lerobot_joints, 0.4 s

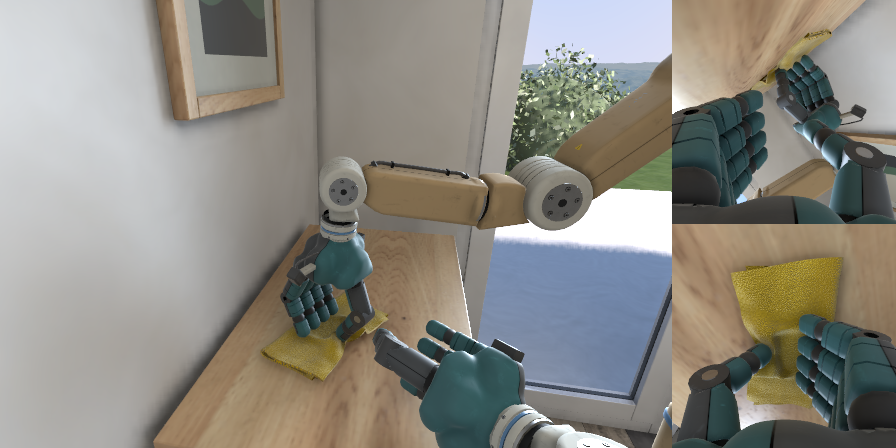R joints 45 -3 56 0 -95 39, 639 -112 988, 8 -3 -100, 90 -42 9, 33, tips 0 -30 180, 43 29 183, 14 29 183, -14 29 183, -43 29 183. L joints -6 -4 101 69 -59 158, 498 22 1053, 57 -79 -21, 74 38 56, 49, tips 0 39 180, 43 -36 184, 14 -36 184, -14 -36 184, -43 -36 184. Torso joints 724. Camera 506 472 1423, 19 -91 -38, -98 -20 0
{"right_j1.pos": 45.4, "right_j2.pos": -3.1, "right_j3.pos": 56.1, "right_j4.pos": -0.4, "right_j5.pos": -94.6, "right_j6.pos": 39.3, "right_grip.pos": 21, "right_thumb_x.pos": 0.0, "right_thumb_y.pos": -30.0, "right_thumb_z.pos": 179.8, "right_index_x.pos": 42.7, "right_index_y.pos": 28.8, "right_index_z.pos": 183.1, "right_middle_x.pos": 14.2, "right_middle_y.pos": 28.8, "right_middle_z.pos": 183.1, "right_ring_x.pos": -14.2, "right_ring_y.pos": 28.8, "right_ring_z.pos": 183.1, "right_little_x.pos": -42.7, "right_little_y.pos": 28.8, "right_little_z.pos": 183.1, "left_j1.pos": -6.4, "left_j2.pos": -3.9, "left_j3.pos": 101.1, "left_j4.pos": 69.2, "left_j5.pos": -58.9, "left_j6.pos": 158.3, "left_grip.pos": 32, "left_thumb_x.pos": 0.0, "left_thumb_y.pos": 39.1, "left_thumb_z.pos": 180.5, "left_index_x.pos": 42.7, "left_index_y.pos": -36.0, "left_index_z.pos": 183.8, "left_middle_x.pos": 14.2, "left_middle_y.pos": -36.0, "left_middle_z.pos": 183.8, "left_ring_x.pos": -14.2, "left_ring_y.pos": -36.0, "left_ring_z.pos": 183.8, "left_little_x.pos": -42.7, "left_little_y.pos": -36.0, "left_little_z.pos": 183.8, "t1.pos": 723.8}

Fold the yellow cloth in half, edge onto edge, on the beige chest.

{"right_j1.pos": 44.4, "right_j2.pos": -3.4, "right_j3.pos": 56.1, "right_j4.pos": -1.5, "right_j5.pos": -92.6, "right_j6.pos": 39.2, "right_grip.pos": 20, "right_thumb_x.pos": 0.0, "right_thumb_y.pos": -31.5, "right_thumb_z.pos": 180.7, "right_index_x.pos": 42.7, "right_index_y.pos": 26.6, "right_index_z.pos": 183.2, "right_middle_x.pos": 14.2, "right_middle_y.pos": 26.6, "right_middle_z.pos": 183.2, "right_ring_x.pos": -14.2, "right_ring_y.pos": 26.6, "right_ring_z.pos": 183.2, "right_little_x.pos": -42.7, "right_little_y.pos": 26.6, "right_little_z.pos": 183.2, "left_j1.pos": -6.2, "left_j2.pos": -3.8, "left_j3.pos": 100.9, "left_j4.pos": 69.2, "left_j5.pos": -58.8, "left_j6.pos": 158.3, "left_grip.pos": 32, "left_thumb_x.pos": 0.0, "left_thumb_y.pos": 39.8, "left_thumb_z.pos": 180.5, "left_index_x.pos": 42.7, "left_index_y.pos": -36.2, "left_index_z.pos": 183.7, "left_middle_x.pos": 14.2, "left_middle_y.pos": -36.2, "left_middle_z.pos": 183.7, "left_ring_x.pos": -14.2, "left_ring_y.pos": -36.2, "left_ring_z.pos": 183.7, "left_little_x.pos": -42.7, "left_little_y.pos": -36.2, "left_little_z.pos": 183.7, "t1.pos": 723.7}
